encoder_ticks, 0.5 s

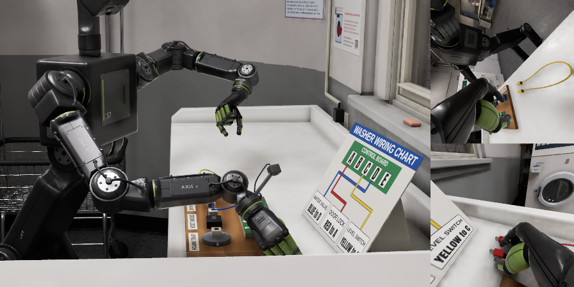R joints 45 22 -45 69 1 -61 113, 698 -220 874, 56 32 -77, 49 -87 0, 14, tips 15 27 124, 15 67 126, 6 44 75, -10 40 66, -21 39 59. L joints 34 98 -44 103 144 -84 -148, 320 372 1023, 40 -41 -82, 72 70 0, 17, tips 15 -24 125, 15 -70 126, 7 -43 74, -10 -40 66, -22 -39 59. Torso joints 454. Base. Camera 1052 -1691 1478, -35 91 -22, 93 36 0
2560,2300,1540,2837,2057,1355,3333,14,15,27,124,15,67,126,6,44,75,-10,40,66,-21,39,59,2436,3161,1551,3225,3682,1098,368,17,15,-24,125,15,-70,126,7,-43,74,-10,-40,66,-22,-39,59,454,0,0,2048

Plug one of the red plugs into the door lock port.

2554,2293,1540,2814,2047,1376,3339,14,15,26,124,15,67,126,6,44,75,-10,40,66,-21,39,58,2437,3159,1552,3224,3681,1097,369,17,16,-24,125,15,-70,126,7,-43,75,-10,-40,66,-21,-39,59,454,0,0,2048
